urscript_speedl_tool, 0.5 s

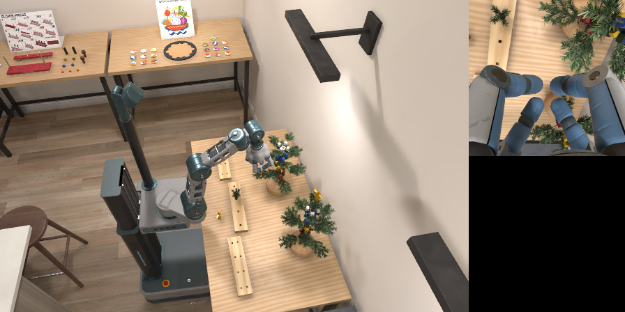R 113 1286 993, 15 99 4, 92 -12 -37, 21, tips 0 -20 155, 19 0 154, 0 20 154, -18 0 154. Base. Camera 1665, -1 77 63, 100 1 0

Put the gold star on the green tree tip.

speedl(in_tool([-0.173, -0.135, 0.166, 0.19, -0.09, -0.99]), a=5)
rq_move(202)
set_thumb([0.000, -0.008, 0.003])
set_index([0.011, 0.000, 0.006])
set_middle([0.000, 0.010, 0.005])
set_ring([-0.012, 0.000, 0.005])
set_base([0.000, 0.000, 0.000])
